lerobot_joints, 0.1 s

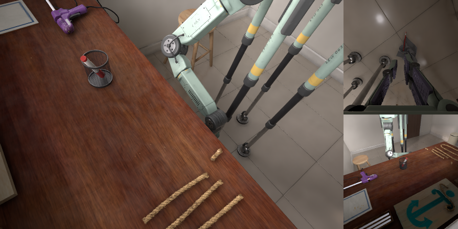R joints -9 44 -125 103 -144 76 34, 225 323 371, -1 -1 -100, 98 18 -1, 16. Torso joints 584. Camera 409 791 1312, 0 -54 -84, -98 -16 10
{"j1.pos": -9.3, "j2.pos": 44.1, "j3.pos": -125.5, "j4.pos": 102.8, "j5.pos": -143.5, "j6.pos": 76.5, "j7.pos": 33.9, "grip.pos": 14, "t1.pos": 583.5}

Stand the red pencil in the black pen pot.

{"j1.pos": -9.3, "j2.pos": 43.3, "j3.pos": -127.1, "j4.pos": 100.1, "j5.pos": -145.4, "j6.pos": 73.7, "j7.pos": 34.2, "grip.pos": 14, "t1.pos": 583.6}
